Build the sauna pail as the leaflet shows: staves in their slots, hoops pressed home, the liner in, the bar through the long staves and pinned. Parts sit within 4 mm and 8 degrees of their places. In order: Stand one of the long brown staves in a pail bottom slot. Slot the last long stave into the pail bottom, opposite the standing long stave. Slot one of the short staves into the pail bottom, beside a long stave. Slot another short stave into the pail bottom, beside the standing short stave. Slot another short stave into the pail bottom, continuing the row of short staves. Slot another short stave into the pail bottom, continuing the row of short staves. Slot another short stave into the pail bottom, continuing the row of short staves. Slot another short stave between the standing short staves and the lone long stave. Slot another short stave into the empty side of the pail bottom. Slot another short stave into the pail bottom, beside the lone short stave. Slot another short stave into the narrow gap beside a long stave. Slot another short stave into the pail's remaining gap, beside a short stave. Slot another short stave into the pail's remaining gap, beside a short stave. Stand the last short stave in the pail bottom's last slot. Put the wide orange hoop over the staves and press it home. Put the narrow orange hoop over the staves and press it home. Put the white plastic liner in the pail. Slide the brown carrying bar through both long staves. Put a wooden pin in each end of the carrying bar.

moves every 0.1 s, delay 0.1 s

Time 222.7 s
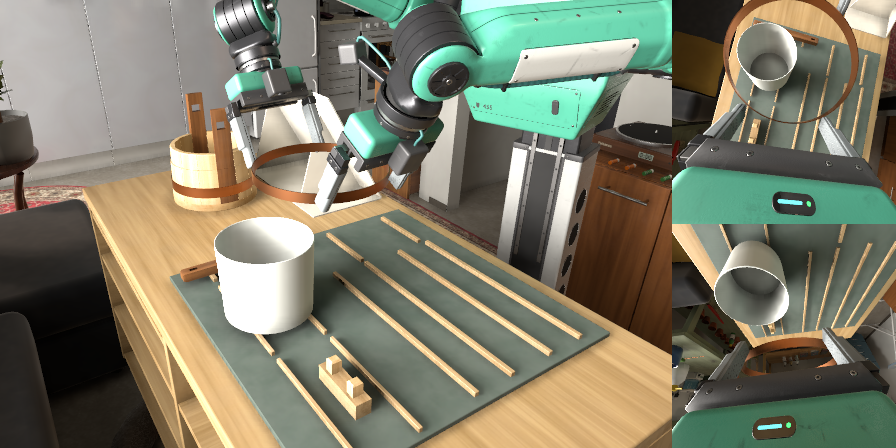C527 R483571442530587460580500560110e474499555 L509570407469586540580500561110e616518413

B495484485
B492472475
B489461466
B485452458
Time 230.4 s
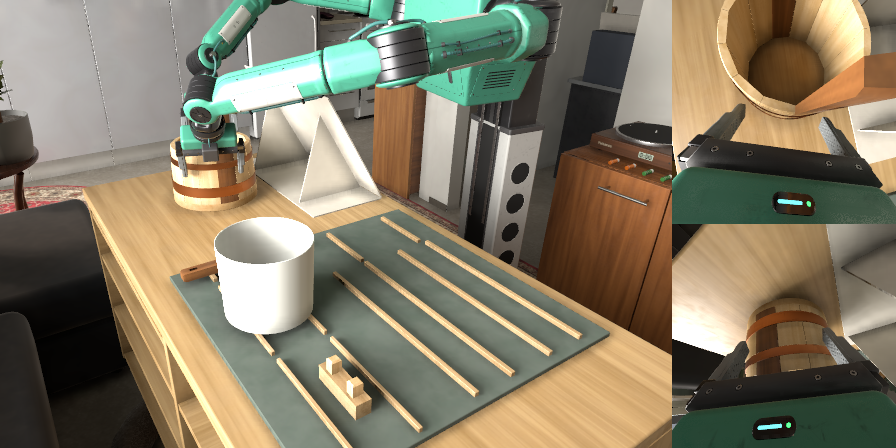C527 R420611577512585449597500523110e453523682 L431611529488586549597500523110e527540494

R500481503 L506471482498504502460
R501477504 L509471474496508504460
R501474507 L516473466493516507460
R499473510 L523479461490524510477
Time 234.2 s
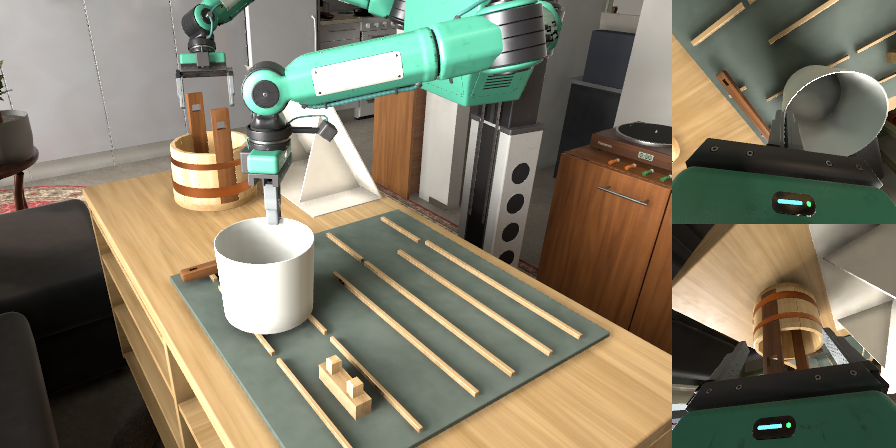C527 R419588584512585449597500523110e457512691 L475601448500600498490498400002e565528466

L499474504
L499463506500501500500
L499458509500502500500
L494458518499506500500
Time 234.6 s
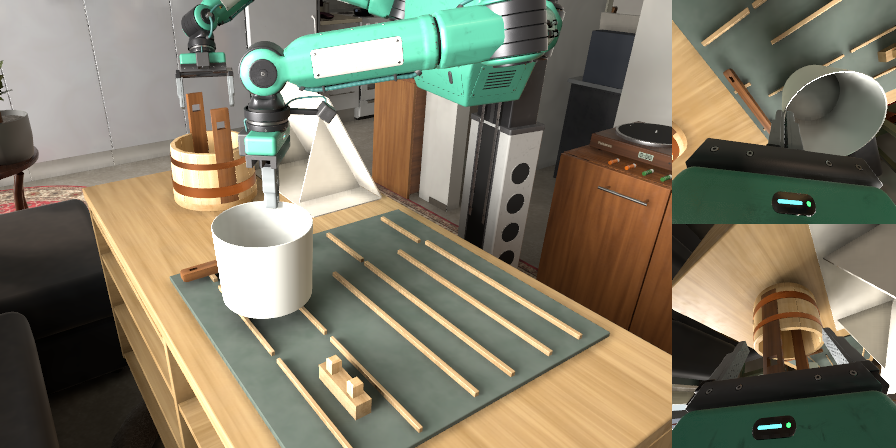C527 R419589584512585449597500523110e457512691 L475591449500600498490498401002e566524467

L489461528499510500500e492486506
L484465535500513500500e487485509
L482469539500515500500
L482471541500516500500
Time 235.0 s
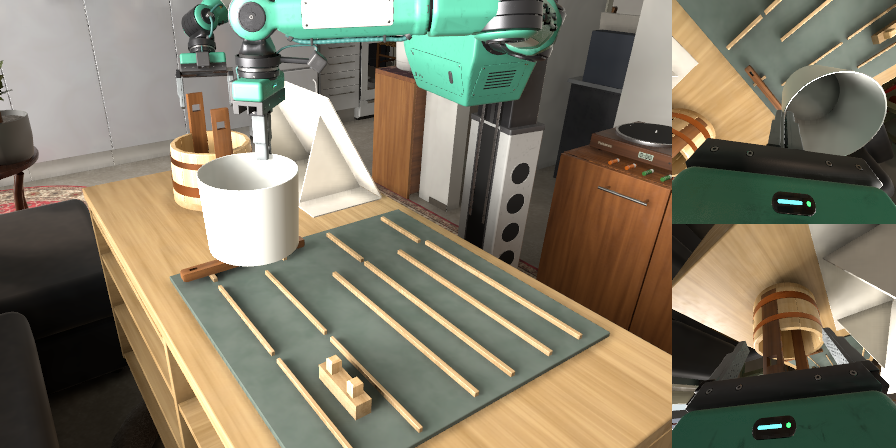C527 R419588584512585449597500523110e457512691 L470574459499600498476498403002e562516470

L483471542500516500500
L483473543500515500500
L482474544500516500500
L481475543500516500500
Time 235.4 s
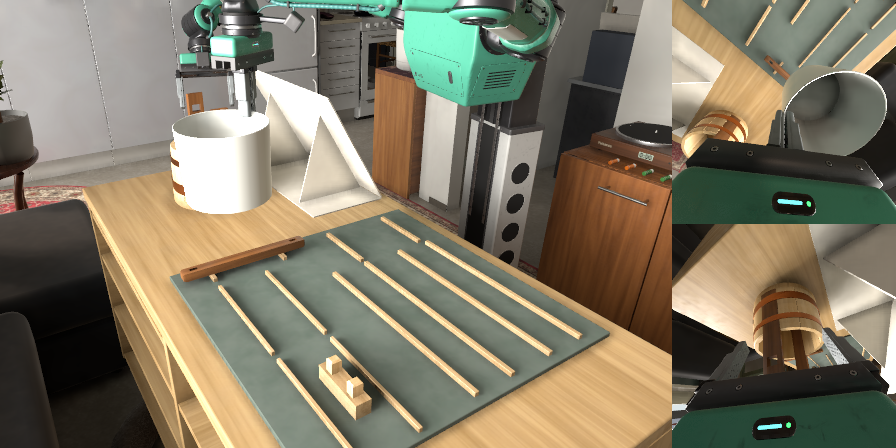C527 R419589584512585449597500523110e457511691 L462562477499600498454498411002e554510476

L480474542500516500500
L480474543500516500500
L480474545500516501500
L480475546500516501500e481490522
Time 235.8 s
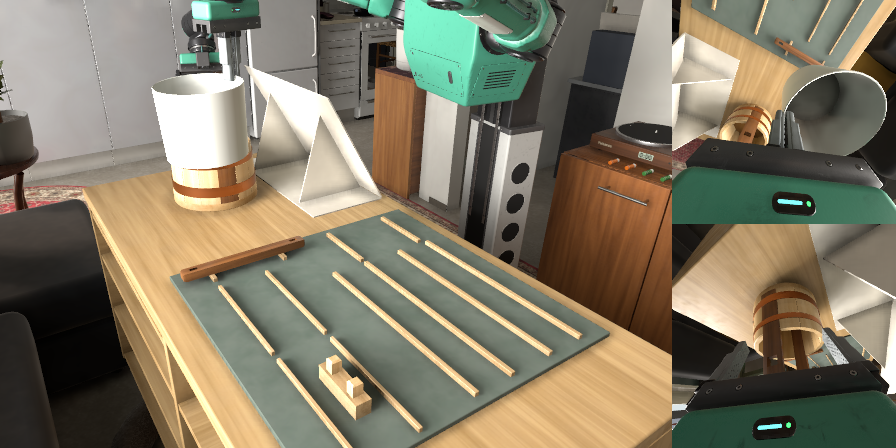C527 R419589584512585449597500523110e457511691 L453551495499600499433498426002e543505485

L481476547500516500500
L483479549499517500500
L485482551499518501500
L490487552500518501500
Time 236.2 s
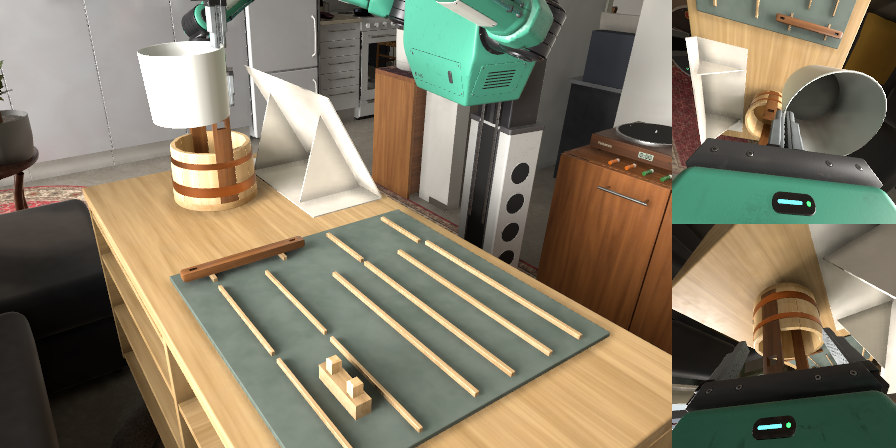C527 R419588584512585449597500523110e457511691 L444540515499600499417499445002e533500498

L496493552500518501500
L503501552500518500500
L509507551500517500500
L510511546500514500500
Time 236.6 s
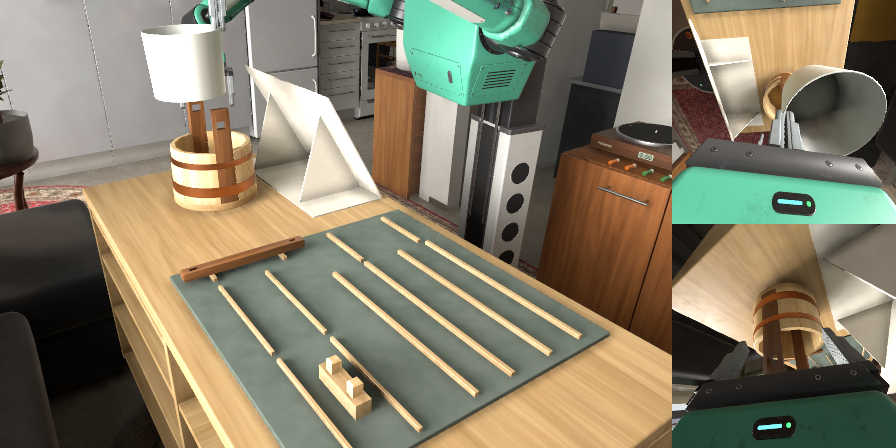C527 R419589584512585449597500523110e457511691 L441537537498600499405498470002e526499508

L508511539500512501500e500502498
L504510527500508501500
L502507515500504500500
L501504507500502500500
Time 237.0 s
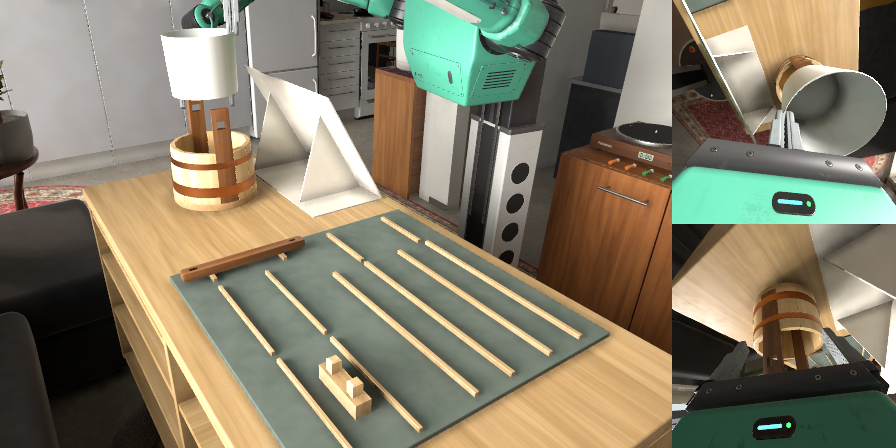C527 R419589584512585449597500523110e457511691 L444542554497600499401497488002e524499512

hold
hold
hold
hold
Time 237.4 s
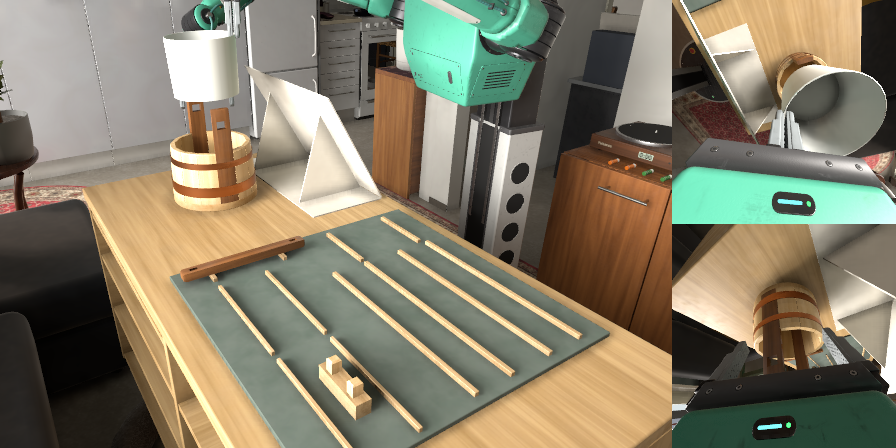C527 R419589584512585449597500523110e457511691 L444543555497600499401497489002e524499512

L499506502
L499511502500500501500
L499514502
L499516501
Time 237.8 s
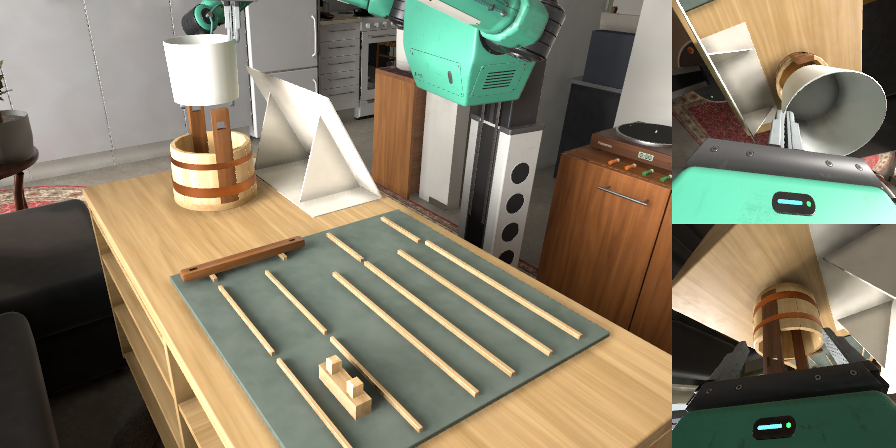C527 R419588584512585449597500523110e457511691 L444545555497600499401497489002e523501511

L500522502
L501528502
L499537500
L498543499
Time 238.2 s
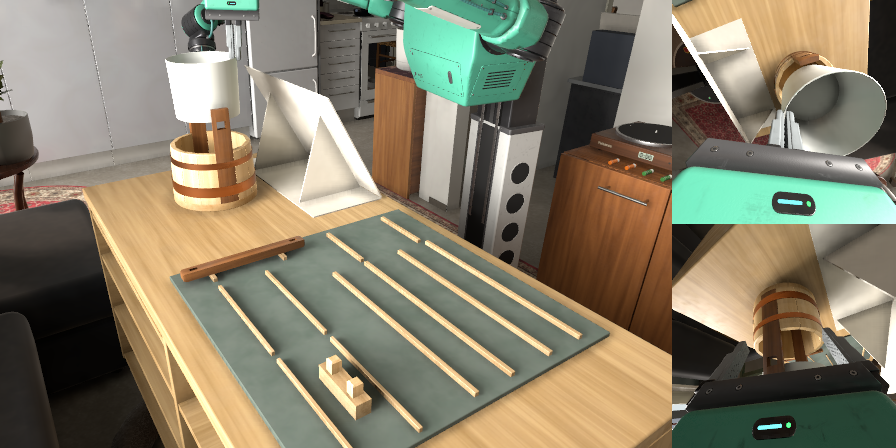C527 R419588584512585449597500523110e457511691 L444555555497600500401497489002e523505509

L499546500
L500545502
L500544504
L499543504e501521490
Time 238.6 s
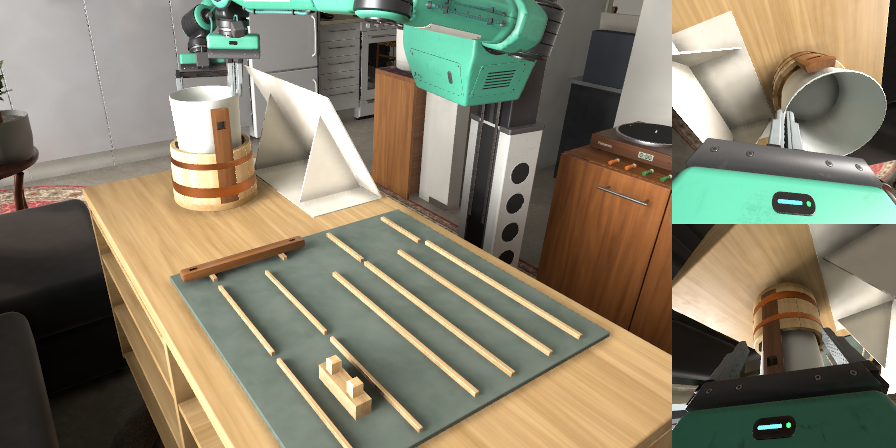C527 R419589584512585449597500523110e457511691 L443577555497600499401497489002e521515507

L499543503e501520491
L499540503
L500531502
L501519501
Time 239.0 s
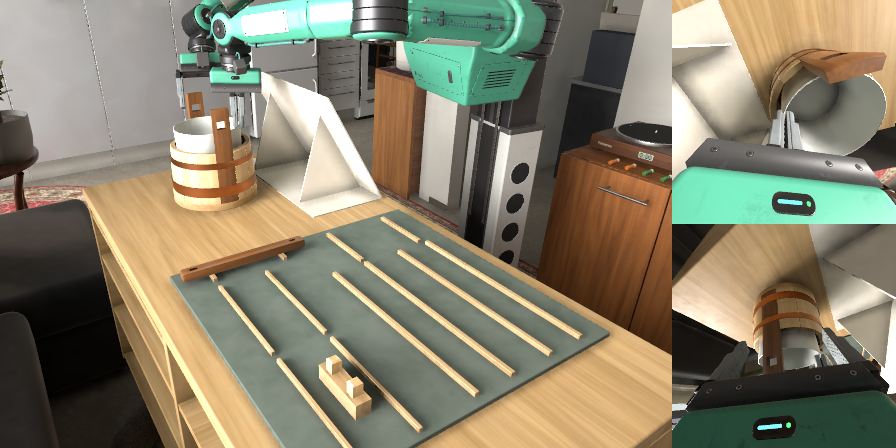C527 R419588584512585449597500523110e457511691 L443593555497600500401497489002e519523507

L502508501
hold
hold
hold
hold
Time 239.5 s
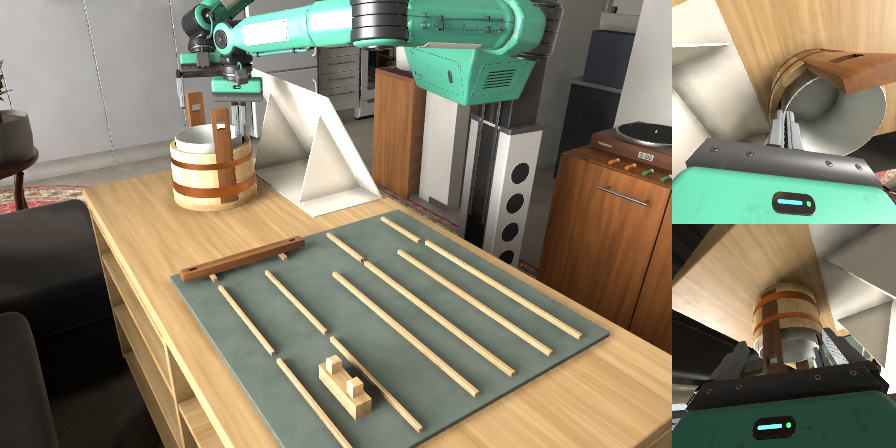C527 R419588584512585449597500523110e457511691 L443598555497600500401497489002e519526507

L501502501
L503504501
L504505501
L503506501
L501506500
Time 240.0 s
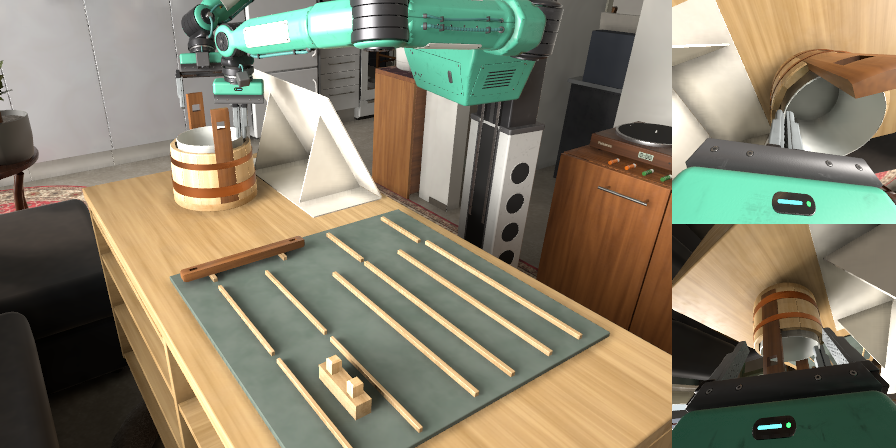C527 R419589584512585449597500523110e457511691 L444599555497600500401497489002e519527506

L500504500
L501502501
hold
hold
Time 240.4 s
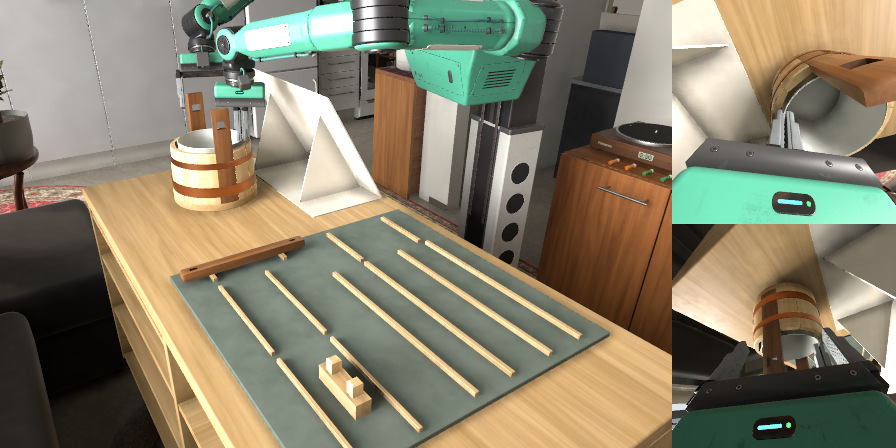C527 R419588584512585449597500523110e457511691 L444601555496600500401496489002e519527506

hold
hold
L500502502500500500516
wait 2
L501502501
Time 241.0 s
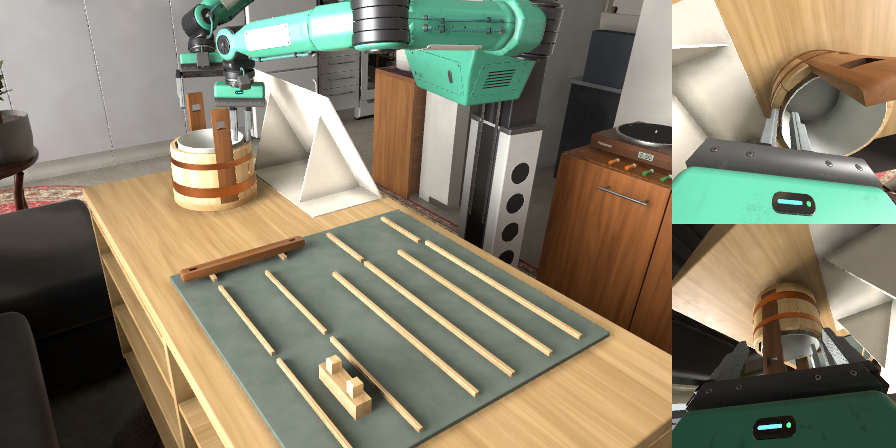C527 R419588584512585449597500523110e457511691 L444601555496600500401496489018e519527506

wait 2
L501491500
L500478499500500500522
L500465500
L501460500
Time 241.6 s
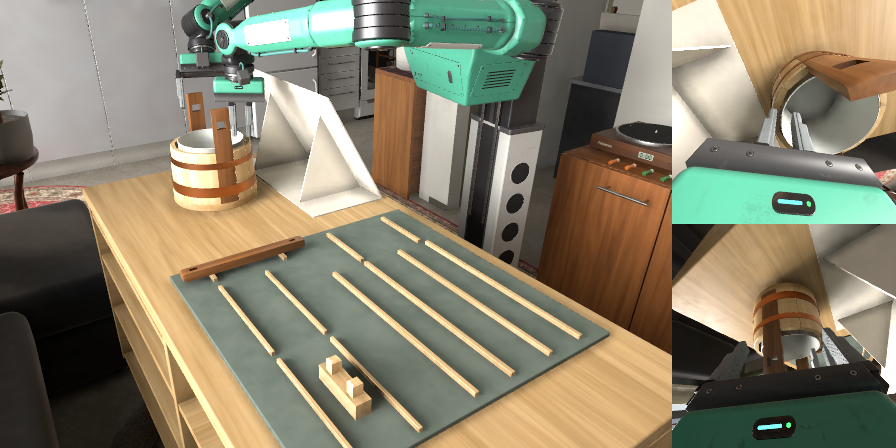C527 R419589584512585449597500523110e457511691 L444596554496600500401496489033e520525505

L500457495499502501500
L499459485498504502500
L500466471497507504500
L502475459495510505500e526486470
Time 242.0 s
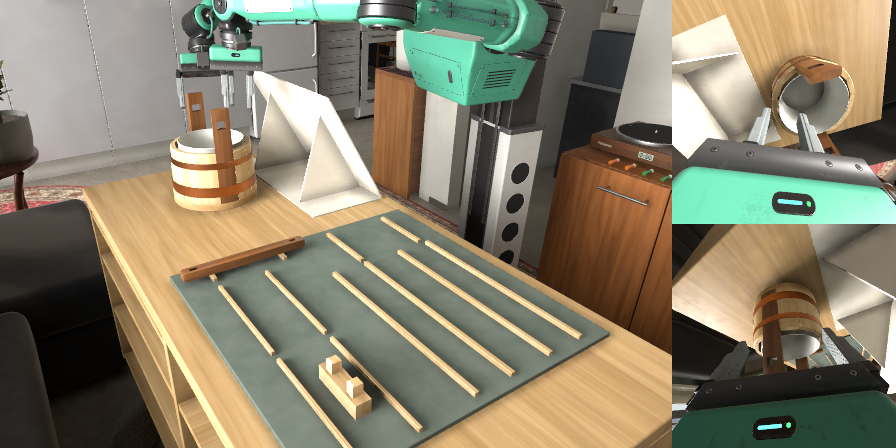C527 R419588584512585449597500523110e457511691 L444580552495600499400495492040e523516503

L502486452494512506500
L502495448493513507500
L500499448492514507500
L499500448492514506500
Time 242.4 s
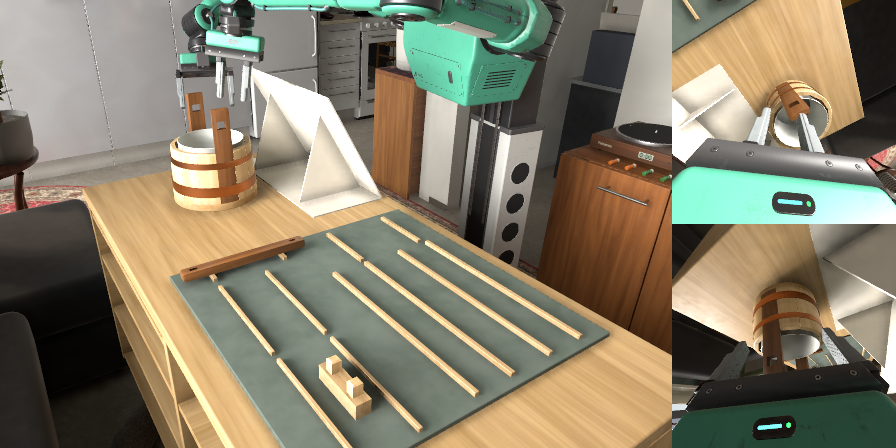C527 R419588584512585449597500523110e457511691 L445571530485598492402486511040e533512492

L501502447491514506500
L505506446490514507500
L511510447489514507500e540508467
L516516450488515506500e542511468
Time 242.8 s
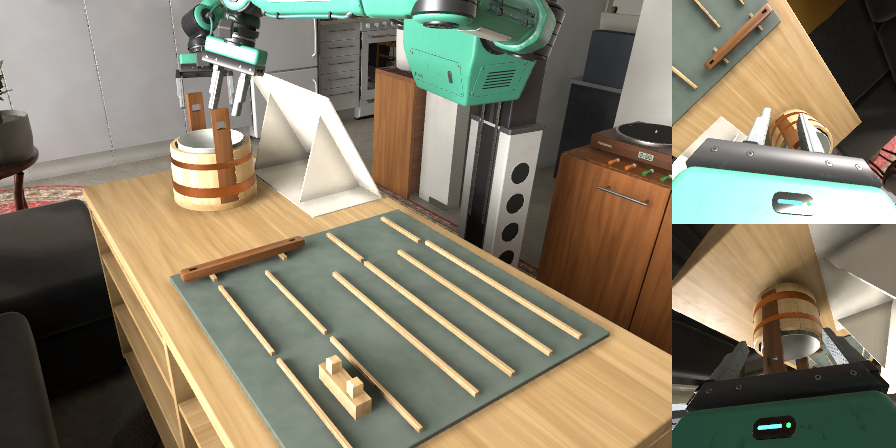C527 R418589584512585449597500523110e457511691 L445571509474595485407480531040e545514481

L520523458487516506500e543514470
L523530467486516506500
L528533477486515505500
L532537485487513505500
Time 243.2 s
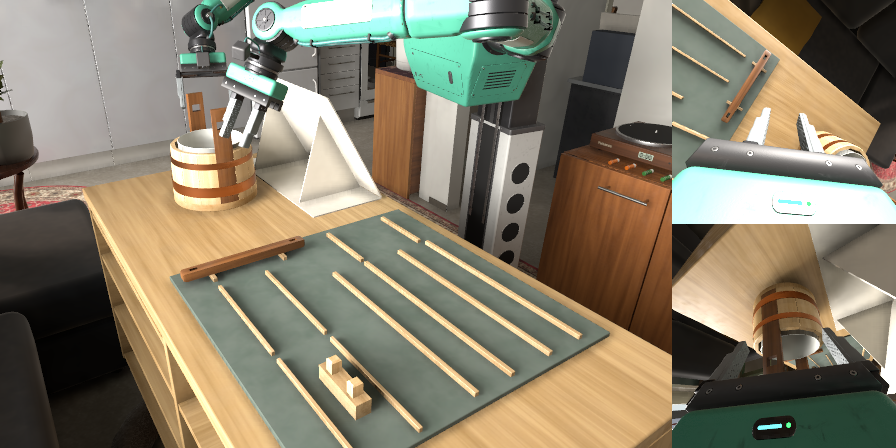C527 R419589584512585449597500523110e457512691 L454581486459587474421480559040e561518470

L533539492487512504500
L534540496487511503500
L532542499488510503500
L530544500488510503500
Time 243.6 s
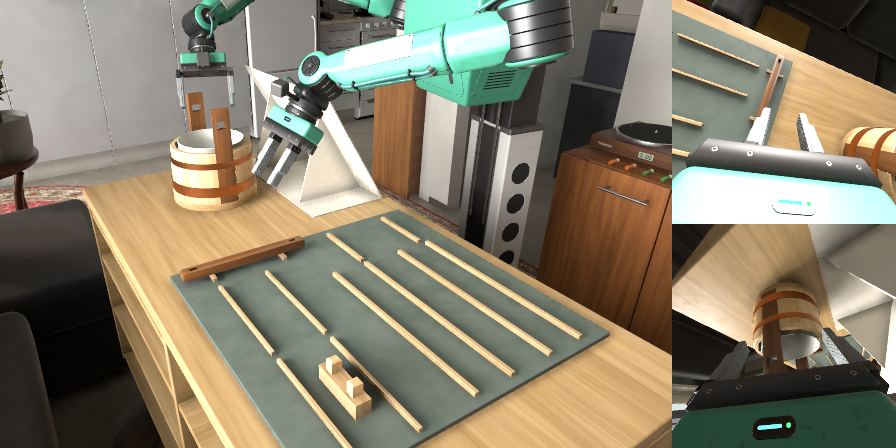C527 R419588584512585449597500523110e457512691 L468598481448578466435490576040e575526463

L523542500490508502500e520521493
L516538500493505502500
L508528501496502501500
L504519502
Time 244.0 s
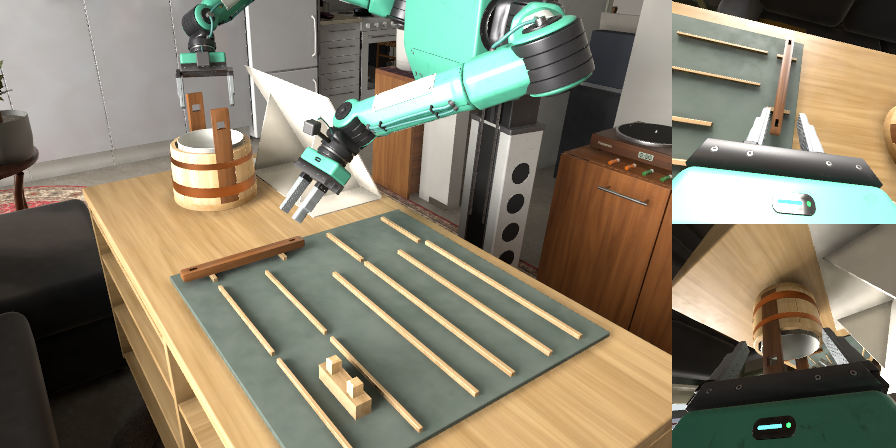C527 R419588584512585449597500523110e457512691 L479616481441571462445499584040e581535461

L500508502
hold
L500500501
hold
